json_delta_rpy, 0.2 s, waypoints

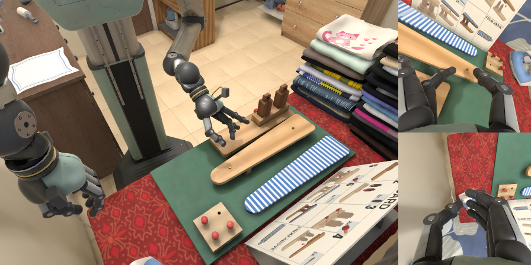R 584 -172 294, 0 0 -100, -16 99 0, 6, tips 0 -13 145, 23 11 146, 0 11 146, -23 11 146. L 456 216 136, 82 17 -55, 39 -86 33, 33, tips 0 26 145, 23 -101 131, 0 -25 147, -23 -100 131. Camera 868 -22 730, -61 22 -76, 41 91 -6

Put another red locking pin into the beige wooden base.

{"right": {"position": {"x": 0.0, "y": 0.0, "z": 0.1}, "grip": 0.05, "thumb": {"thumb_x": 0.0, "thumb_y": 0.1, "thumb_z": 0.1}, "index": {"index_x": 0.0, "index_y": 0.9, "index_z": 1.0}, "middle": {"middle_x": 0.0, "middle_y": 0.9, "middle_z": 1.0}, "ring": {"ring_x": 0.0, "ring_y": 0.9, "ring_z": 1.0}}, "left": {"position": {"x": 28.0, "y": -18.7, "z": 0.4}, "rotation": {"roll": -0.7, "pitch": 0.7, "yaw": -0.1}, "thumb": {"thumb_x": 0.0, "thumb_y": 0.7, "thumb_z": -0.1}, "index": {"index_x": 0.0, "index_y": -2.9, "index_z": -2.9}, "middle": {"middle_x": 0.0, "middle_y": -0.1, "middle_z": -0.1}, "ring": {"ring_x": 0.0, "ring_y": -3.0, "ring_z": -3.0}}}
